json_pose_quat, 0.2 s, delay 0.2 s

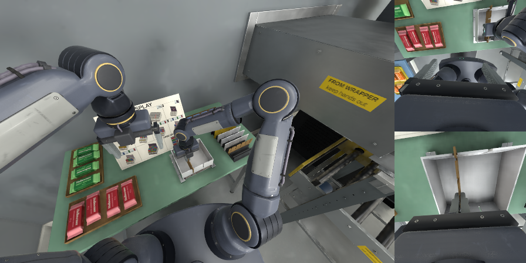R 391 -66 932, 0 0 -100, 19 -98 0, 2. L 300 82 1212, 0 0 -100, 0 -100 0, 110. Base. Camera 47 -21 1533, 64 -18 -75, -27 -96 0
{"right": {"position": [0.391, -0.066, 0.932], "rotation": [0.000, -0.996, -0.093, -0.001], "gripper": 0.002}, "left": {"position": [0.300, 0.082, 1.212], "rotation": [0.000, 1.000, 0.000, -0.001], "gripper": 0.110}, "base": [0.000, 0.000, 0.000]}

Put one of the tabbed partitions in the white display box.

{"right": {"position": [0.391, -0.066, 0.920], "rotation": [0.001, -0.996, -0.094, -0.001], "gripper": 0.022}, "left": {"position": [0.300, 0.081, 1.212], "rotation": [0.000, 1.000, 0.000, 0.000]}}
